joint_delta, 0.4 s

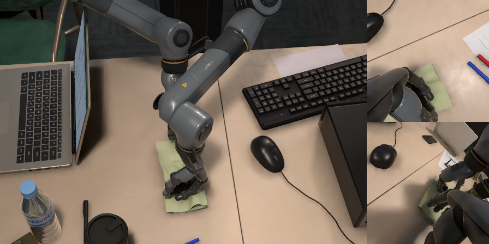R joints 90 46 -121 122 34 -57 112, 472 -44 58, -11 -8 -99, 98 13 -12, 96, tips 17 -13 122, 29 106 123, 6 108 124, -18 107 121. L joints 63 -2 -49 35 49 -73 152, 683 -66 29, 28 -64 -72, 21 -69 69, 19, tips 17 -29 123, 25 -65 124, 6 -65 124, -14 -65 121. Torso joints 632. Camera 1333 -57 1202, -59 1 -81, 2 100 0

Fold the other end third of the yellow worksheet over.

R476454497426482529469499t500500500i500500500m500501500r500500500 L506489498471509521489505t500500500i500499500m500489503r500499500
